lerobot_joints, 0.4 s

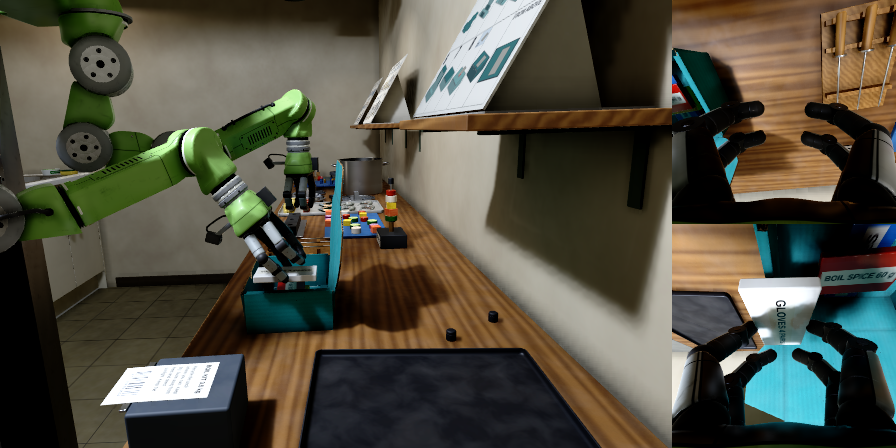R joints -37 -46 80 76 6 -94 -27, 473 -15 127, 61 0 -80, -1 100 -1, 52, tips 18 -36 147, 18 32 146, -18 17 144, -18 -17 144. L joints 22 -18 89 43 62 -150 -59, 467 351 155, 0 1 -100, 16 99 1, 39, tips 19 28 130, 18 -28 131, -18 -28 131, -18 27 131. Torso joints 731. Base. Camera 554 -778 361, 0 98 -21, 100 -1 -3
{"right_j1.pos": -37.2, "right_j2.pos": -46.3, "right_j3.pos": 79.7, "right_j4.pos": 75.9, "right_j5.pos": 6.4, "right_j6.pos": -94.2, "right_j7.pos": -27.0, "right_grip.pos": 42, "right_thumb_x.pos": 18.4, "right_thumb_y.pos": -36.1, "right_thumb_z.pos": 146.8, "right_index_x.pos": 18.4, "right_index_y.pos": 32.4, "right_index_z.pos": 146.3, "right_middle_x.pos": -18.4, "right_middle_y.pos": 17.1, "right_middle_z.pos": 143.9, "right_ring_x.pos": -18.4, "right_ring_y.pos": -16.9, "right_ring_z.pos": 143.6, "left_j1.pos": 21.5, "left_j2.pos": -17.5, "left_j3.pos": 88.8, "left_j4.pos": 42.5, "left_j5.pos": 61.7, "left_j6.pos": -150.1, "left_j7.pos": -59.1, "left_grip.pos": 31, "left_thumb_x.pos": 18.5, "left_thumb_y.pos": 27.8, "left_thumb_z.pos": 130.5, "left_index_x.pos": 18.4, "left_index_y.pos": -27.6, "left_index_z.pos": 130.9, "left_middle_x.pos": -18.4, "left_middle_y.pos": -27.9, "left_middle_z.pos": 130.6, "left_ring_x.pos": -18.4, "left_ring_y.pos": 27.4, "left_ring_z.pos": 130.6, "t1.pos": 731.4, "forward.pos": 0.0, "left.pos": 0.0, "turn_left.pos": 0.0}

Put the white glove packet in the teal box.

{"right_j1.pos": -48.7, "right_j2.pos": -32.4, "right_j3.pos": 78.0, "right_j4.pos": 62.5, "right_j5.pos": 3.3, "right_j6.pos": -97.1, "right_j7.pos": -16.2, "right_grip.pos": 30, "right_thumb_x.pos": 18.4, "right_thumb_y.pos": -28.2, "right_thumb_z.pos": 145.3, "right_index_x.pos": 18.4, "right_index_y.pos": 20.7, "right_index_z.pos": 143.9, "right_middle_x.pos": -18.4, "right_middle_y.pos": 21.5, "right_middle_z.pos": 144.4, "right_ring_x.pos": -18.4, "right_ring_y.pos": -21.4, "right_ring_z.pos": 144.2, "left_j1.pos": 21.5, "left_j2.pos": -17.8, "left_j3.pos": 89.1, "left_j4.pos": 42.6, "left_j5.pos": 61.8, "left_j6.pos": -150.2, "left_j7.pos": -59.0, "left_grip.pos": 31, "left_thumb_x.pos": 18.5, "left_thumb_y.pos": 28.0, "left_thumb_z.pos": 130.5, "left_index_x.pos": 18.4, "left_index_y.pos": -27.7, "left_index_z.pos": 130.9, "left_middle_x.pos": -18.4, "left_middle_y.pos": -27.6, "left_middle_z.pos": 130.6, "left_ring_x.pos": -18.4, "left_ring_y.pos": 27.5, "left_ring_z.pos": 130.5, "t1.pos": 731.5, "forward.pos": 0.0, "left.pos": -0.1, "turn_left.pos": 0.0}
